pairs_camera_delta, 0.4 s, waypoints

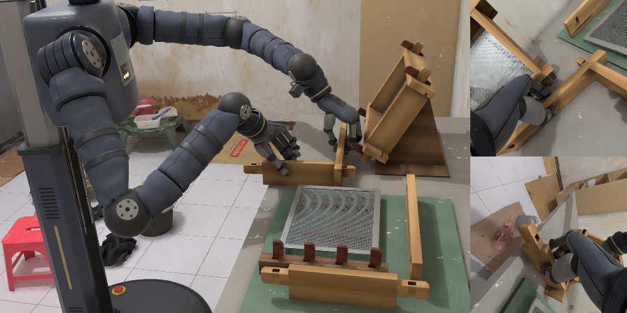R 118 28 1269, 59 79 16, 15 -31 94, 10, tips 16 31 124, 28 57 125, 4 55 124, -11 54 122, -28 55 109. L 265 -22 1339, 6 91 41, -90 -12 41, 10, tips 16 -35 124, 21 -61 125, 4 -58 125, -13 -56 121, -28 -55 109. Camera 1413, -8 -91 -41

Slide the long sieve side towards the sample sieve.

R: position x=+0 y=+1 z=+1 rotation rx=-0.1 ry=-0.3 rz=-0.1 grip=+1 thumb thumb_x=-1 thumb_y=-1 thumb_z=+0 index index_x=-1 index_y=+1 index_z=+0 middle middle_x=+0 middle_y=+2 middle_z=+0 ring ring_x=+0 ring_y=+2 ring_z=+0 little little_x=+0 little_y=+2 little_z=+0 | L: position x=-1 y=+0 z=+0 rotation rx=+0.0 ry=+0.2 rz=+0.2 grip=-10 thumb thumb_x=-2 thumb_y=-30 thumb_z=-14 index index_x=-1 index_y=+23 index_z=-10 middle middle_x=+0 middle_y=+7 middle_z=-3 ring ring_x=+0 ring_y=+2 ring_z=-1 little little_x=+0 little_y=+0 little_z=+0
